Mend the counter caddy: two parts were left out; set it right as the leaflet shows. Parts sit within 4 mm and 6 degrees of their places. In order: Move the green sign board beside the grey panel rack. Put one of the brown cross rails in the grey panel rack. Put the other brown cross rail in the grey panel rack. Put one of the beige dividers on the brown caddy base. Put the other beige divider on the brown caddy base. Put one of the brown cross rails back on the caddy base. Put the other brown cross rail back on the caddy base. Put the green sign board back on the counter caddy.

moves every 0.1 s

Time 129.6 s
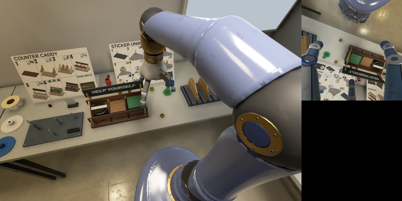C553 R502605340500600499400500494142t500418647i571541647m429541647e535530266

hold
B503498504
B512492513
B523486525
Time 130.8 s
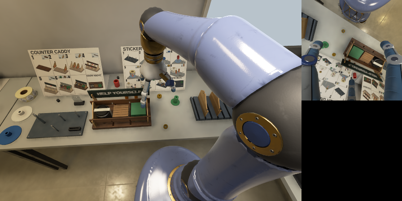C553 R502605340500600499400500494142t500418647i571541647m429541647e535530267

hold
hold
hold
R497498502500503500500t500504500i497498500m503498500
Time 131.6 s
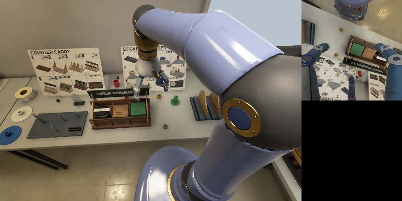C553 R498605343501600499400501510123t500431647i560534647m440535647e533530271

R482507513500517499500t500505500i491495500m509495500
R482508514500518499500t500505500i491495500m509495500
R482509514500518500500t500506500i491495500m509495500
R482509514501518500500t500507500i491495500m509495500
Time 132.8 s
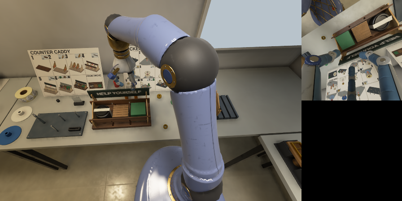C553 R473618362502600496443504582045t500463647i524513647m477513647e517539297

R482512514500517500500t500513500i495497500m505497500
R482512514500517500500t500512500i496498500m504498500
R482513514500518500500t500508500i499500500m501500500
R482513513500518500500t500506497i488493495m511493495
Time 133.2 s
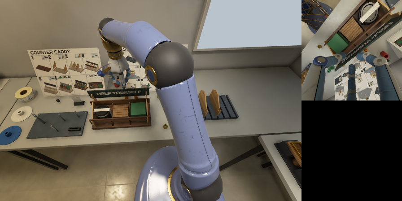C553 R464624368502600495467505594029t500476646i519511647m482511646e510546304

R483514513500517500500t500502500i499499500m501499500
R484514512500515501500t500504499i495497498m505497498
R486514511500513501500t500513495i487492492m514492492
R490512508501510500500t500501501i503502501m497502501
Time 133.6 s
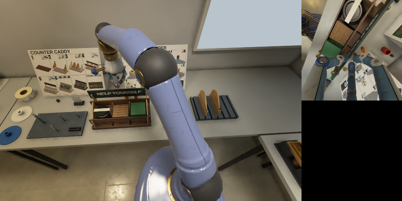C553 R458630373501600494489506599005t500486643i508504641m493504641e504553310

R494510505501507500500
R497505502i510506505m490506505
hold
R500500500
hold
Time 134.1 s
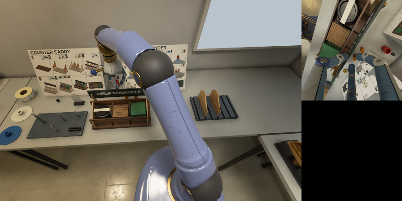C553 R456632374501600495493505600024t500480647i517510646m483510646e502555312

R500501500
R500506499
R500512498
R499515499
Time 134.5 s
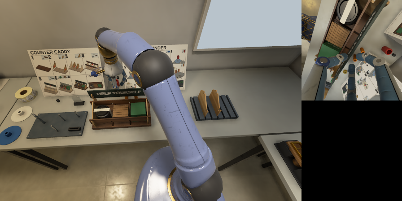C553 R456635374501600495493505600025t500480647i518510646m483510646e502555312

R499517499t500503500i498499500m502499500
R500515499t500505500i496498500m504498500
R500511500t500505500
R500506500t500505500i496498500m504498500
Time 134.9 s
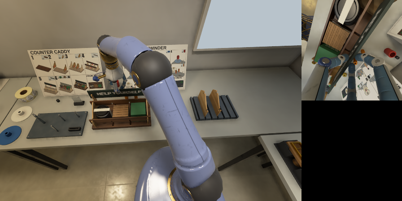C553 R456641373501600495493505600019t500483647i515509647m485509647e501556313

Rt500505500i496497500m504497500
Rt500505500i496497500m504497500
Rt500501500i496497500m504497500
Ri495497500m505497500
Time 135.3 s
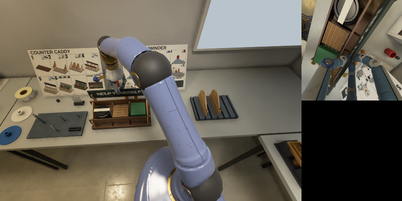C553 R456642373501600495493505600010t500487647i511507647m489507647e501556313

Rt500500499i495497499m506496499
Ri494496499m506496499
Rt500503499i498498499m503498499
Rt500509496i491494494m509494494
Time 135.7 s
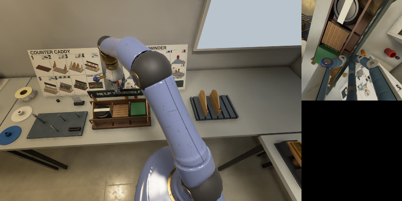C553 R456642373501600495493505600006t500486647i507505648m493505648e501556313

Rt500515492i484490488m516490488
R500497500t500518490i480488485m520487484
R500494500
R500493500i482488486m518488486
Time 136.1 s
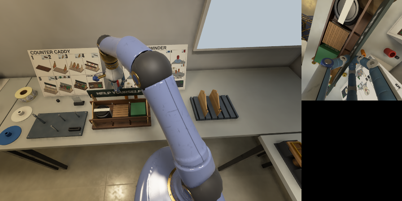C553 R456640373501600495493505600002t500488646i506504646m495504646e501556313

R500494500
R501496500
hold
R500499500
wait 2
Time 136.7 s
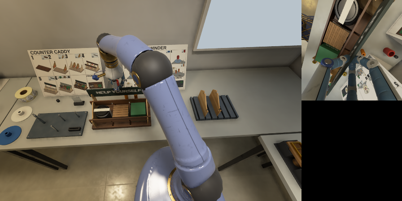C553 R456639373501600495493505600002t500488646i506504646m495504646e501556312

R500492500
R501483500
R501478499
R502476499
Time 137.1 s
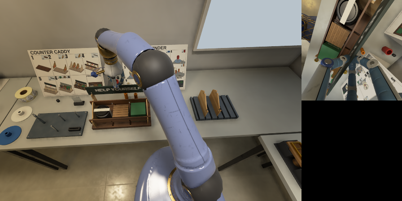C553 R456633373500600495493505600002t500488646i506504646m495504646e502554311

R512476500500496500500
R526476500500492500500
R540481499500489500500
R549486499500486500500
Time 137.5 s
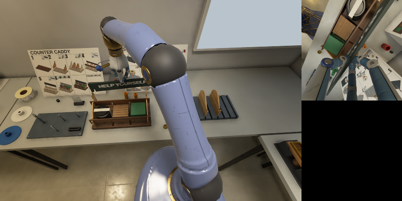C553 R464624373500600495485505599002t500488646i506504646m495504646e509548308

R553490499500485499500
R554494499500484499500
R553496499500484499500
R554497499500484499500
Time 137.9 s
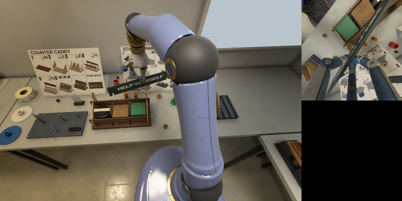C553 R490620373501600497459504591002t500488646i506504646m495504646e521541302

R554499499500484500500
R554500499499484500500
R554500499500485499500
R554501499500485499500
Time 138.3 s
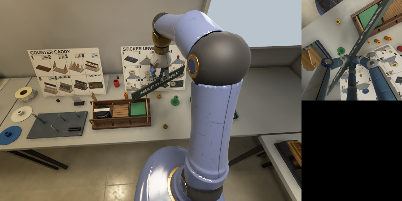C553 R514620373502600497438503579002t500488646i506504646m495504646e530537297

R553502499500484499500
R553503499500484499500
R554504498500484499500
R554505499500484500500
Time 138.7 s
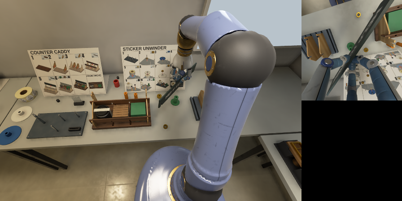C553 R535622372502600498423503564002t500488646i506504646m495504646e537536296

R553506499500484500500
R553507499500485499500
R553508499500485499500
R553509499500484500500
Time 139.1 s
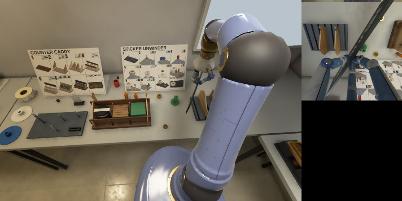C553 R562625372502600498409503541002t500488646i506504646m495504646e544537298

R553510499501484500500
R553512499501485499500
R552514499500485499500
R551516499500485499500
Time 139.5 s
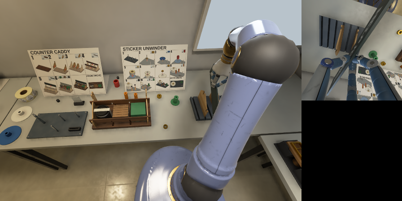C553 R585631372502600499402502518002t500488646i506504646m495504646e553541302

R549520499500486500500
R546524499501487500500
R537532499501489499500
R527537499500492499500
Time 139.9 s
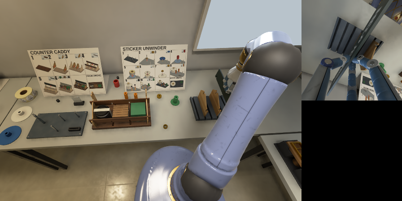C553 R605642372501600500400501498002t500488646i506504646m495504646e564548308

R514538501500495499500e511515514
R504537501e505512512
R499529501e503509509
R499520500
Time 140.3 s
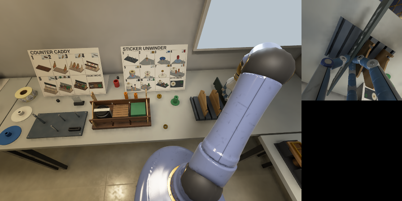C553 R609658372502600500400502493002t500488646i506504646m495504646e569554313

R499510500
hold
R499499500
hold
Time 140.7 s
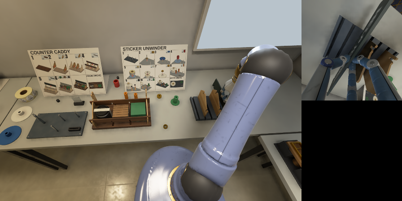C553 R609660372502600500400502493002t500488646i506504646m495504646e569555314

hold
hold
R498504504500501500500
R496508507
R497511506
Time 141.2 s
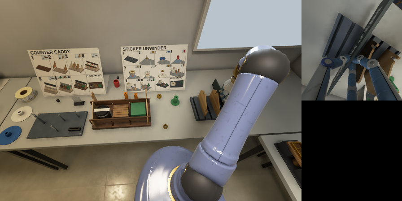C553 R608662373502600500400502494002t500488646i506504646m495504646e569556316

R499512502
R500511500
R500511499
R500512499
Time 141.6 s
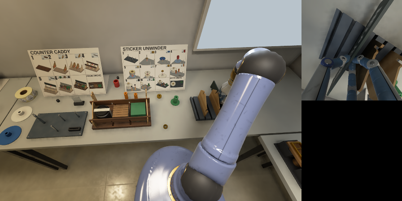C553 R607668374502600500400502494002t500488646i506504646m495504646e570559318

R500511500
R500507500
R500502500
hold
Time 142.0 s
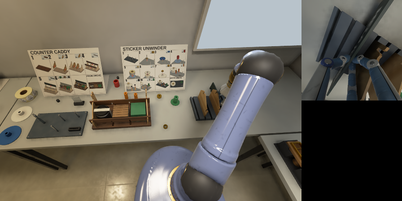C553 R607671374502600500400502494002t500488646i506504646m495504646e570560319

hold
Rt500513493i486491490m514491490
R500499500t500504498i495497497m505497497
R500498500t500499500i501500500m499500500
R500498500t500499500i501500500m499500500
R500498500t500499500i501501500m499501500
R500496500t500498499i502501499m498501499
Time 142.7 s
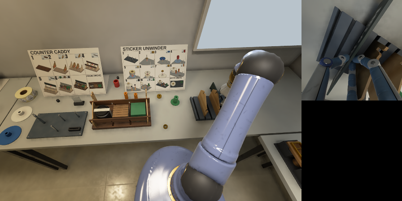C553 R607670374502600500400502494007t500485647i508506646m493506647e570560318

R500489500t500496499i505503499m495503499
R500481500i506502500m494503500
R500471499t500498500i505502501m494502501
R498463499500501500500t500498501i505502501m494502501
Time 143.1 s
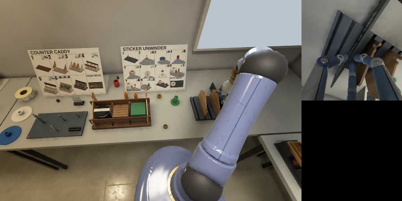C553 R607662374502600500400502494017t500481646i513508646m487508646e569556316

R488459500500504500500i505502501m495502501
R477461499500507500500m496502500
R465468498499510500500t500499500i502501500m498501500
R456475498499512501500
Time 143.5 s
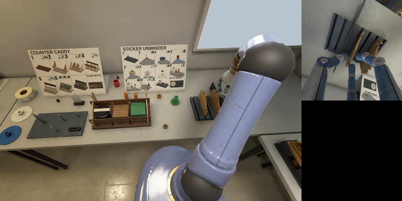C553 R598646373503600500400503504024t500480647i517510647m483510647e560548309

R451481499500514501500
R450484499500515500500
R449487498499515500500
R448490498499515501500
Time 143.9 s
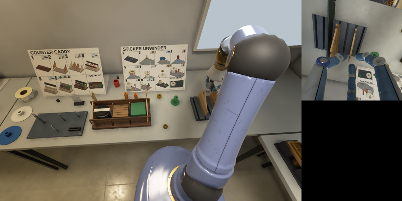C553 R576638372503600499404503526025t500479647i518510646m483510647e549541303

R448492498500515501500
R448493498500515500500
R448494498499515500500
R449496498499515501500
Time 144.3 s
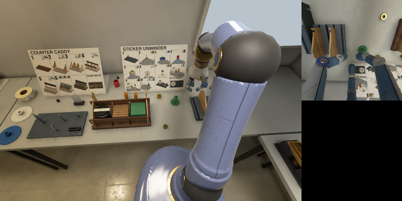C553 R553635371504600499412504548025t500479647i518510646m483510647e540538299

R449497498500516501500
R448497498500516501500
R447498498499515501500
R448499498499515501500
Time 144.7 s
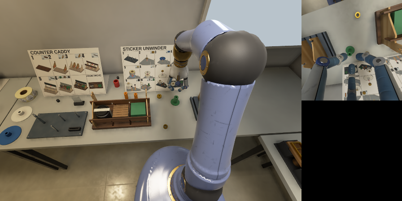C553 R530634370503600497426504567025t500479647i518510646m483510647e533537298

R448500498500515500500
R448501498500515500500
R448502498500516501500e479505504
R448503498500516501500
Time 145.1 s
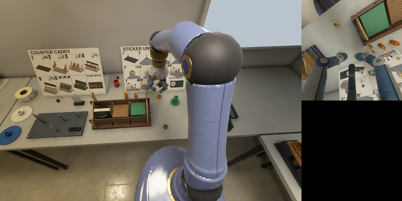C553 R507634369503600496445504583025t500479647i518510646m483510647e525539299

R448504497500515501500
R449505498500515501500
R449506498500515501500
R449508498500515501500
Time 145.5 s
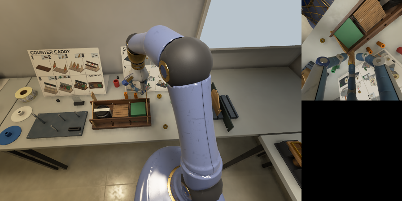C553 R484636368502600496465505594025t500479647i518510646m483510647e516543302

R449511497500515501500
R451514497500514500500
R458517498500512500500
R466519499500510501500
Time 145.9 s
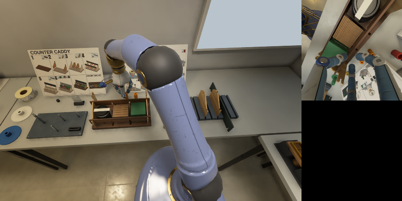C553 R465642366502600495484506599025t500479647i518510646m483510647e504550307

R478518500500507501500
R489515500
R497508499501501501500
R500502500
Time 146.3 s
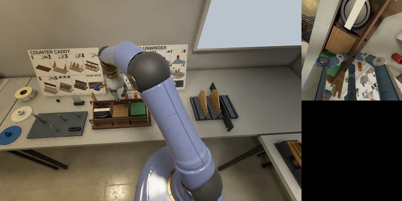C553 R457649366501600495493505600025t500479647i518510646m483510647e500554309

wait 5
R500499500
hold
hold
hold
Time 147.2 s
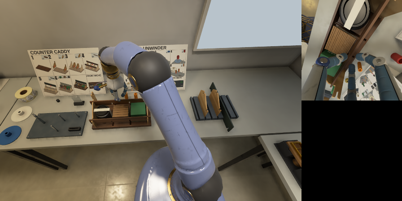C553 R457649366500600495493505600025t500479647i518510646m483510647e500553309

R501507500
R501514500t500504500i498499500m503498500
R500516501t500506500i496498500m504497500
R500514500t500506500i496498500m505497500
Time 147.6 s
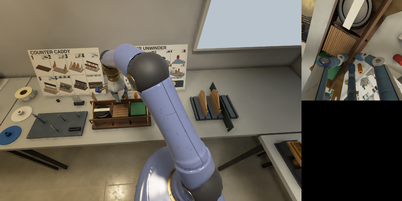C553 R457654366501600495493505600020t500483647i516509647m484509647e499555310

R501508500t500506500i496498500m505497500
Rt500506500i496498500m505497500
Rt500506500i496497500m505497500
Rt500500499i496497500m505496499
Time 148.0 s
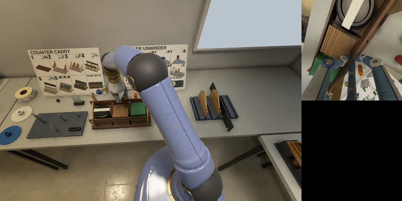C553 R457656366500600495493505600010t500488648i512507647m489507648e499556310

Ri500499500m506496499
Rm506495499
Rt500507498i495497497m505496497
Rt500513494i486492492m512492491
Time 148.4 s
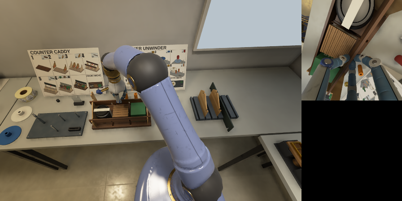C553 R457656366500600495493505600008t500486647i511507647m493506648e499556310

Rt500518491i480488487m518488485
Rt500518490m517487486
R500497500t500518490
R500494500i483489488
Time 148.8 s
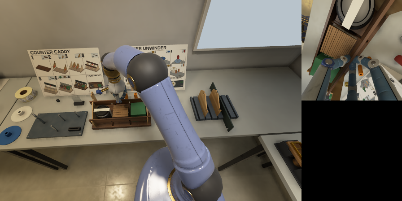C553 R457655366500600495493505600002t500489647i507505645m496505646e499555310

R500493500
R500494500
R500496500
hold
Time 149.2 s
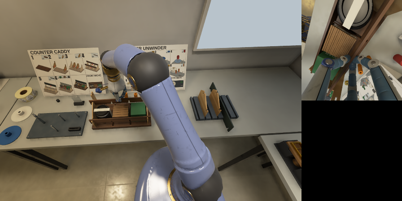C553 R457653366500600495493505600002t500489647i507505645m495505646e499555310

Rm515487488
hold
R500498500
R500491500
R500483500
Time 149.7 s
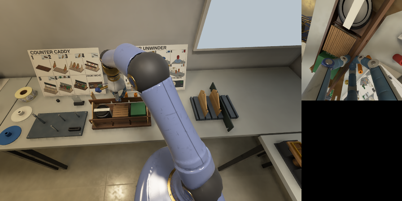C553 R457652366500600495493505600002t500489647i506505645m495505646e500554309

R500477499
R500474500
R501473500
R503473500499499500500
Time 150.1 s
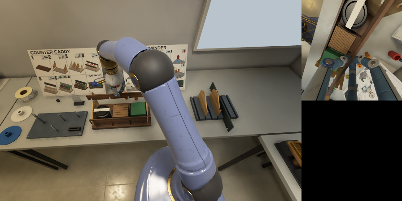C553 R457641366500600495493505600002t500489647i506505645m495505646e502551307

R513474500499496500500
R526475501500493500500
R540479502500490500500m517488487
R549484502500486499500
